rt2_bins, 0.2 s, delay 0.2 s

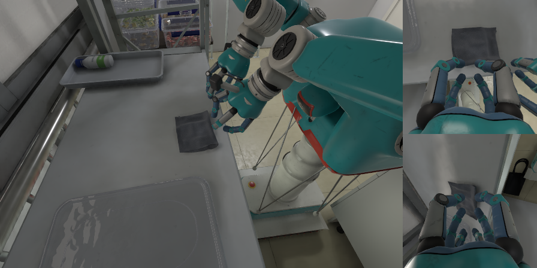R 439 -13 993, 50 11 -86, -63 73 -27, 29, tips 0 -21 123, 22 0 124, 0 21 123, -21 0 123. L 443 98 997, 49 -21 -85, 58 -65 50, 29, tips 0 21 123, 21 0 123, 0 -21 123, -21 0 123. Camera 523 410 1328, -6 -64 -77, -99 12 -2

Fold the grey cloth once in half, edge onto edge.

0 120 127 130 128 128 128 185 128 125 128 131 128 128 128 131 128 125 128 128 120 129 129 127 126 128 186 128 131 128 131 128 128 128 125 128 125 128 128
